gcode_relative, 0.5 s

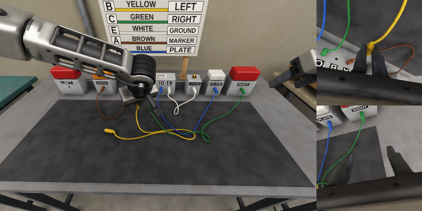R 449 -384 172, 50 -1 -86, -2 -100 0, 66. L 484 82 59, 44 22 -87, -45 89 0, 11. Base. Head 0 43. Camera 123 0 386, 73 0 -68, 0 -100 0

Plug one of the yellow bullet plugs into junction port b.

T2 G91 G1 X25.1 Y-15.7 Z-1.7 A0.4 B-0.3 C-18.4 S0.2
